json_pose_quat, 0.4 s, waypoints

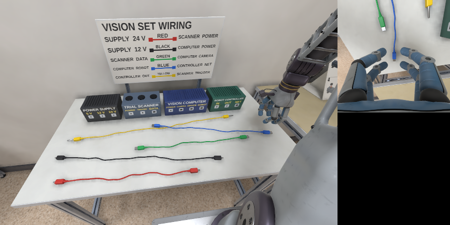R 674 -314 953, 0 0 -100, 98 -18 0, 30, tips 18 -23 146, 18 23 147, -18 23 147, -18 -23 146. Base. Head -7 43. Camera 292 180 1392, 73 -9 -68, -12 -99 0
{"arm": {"position": [0.674, -0.314, 0.953], "rotation": [0.002, -0.769, -0.640, -0.001], "gripper": 0.030, "thumb": [0.018, -0.023, 0.146], "index": [0.018, 0.023, 0.147], "middle": [-0.018, 0.023, 0.147], "ring": [-0.018, -0.023, 0.146]}, "base": [0.000, 0.000, 0.000], "head": [-0.122, 0.752]}

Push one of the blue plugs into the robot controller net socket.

{"arm": {"position": [0.668, -0.339, 0.911], "rotation": [0.002, -0.773, -0.634, -0.001], "thumb": [0.018, -0.023, 0.147], "ring": [-0.018, -0.023, 0.147]}, "head": [-0.123, 0.751]}
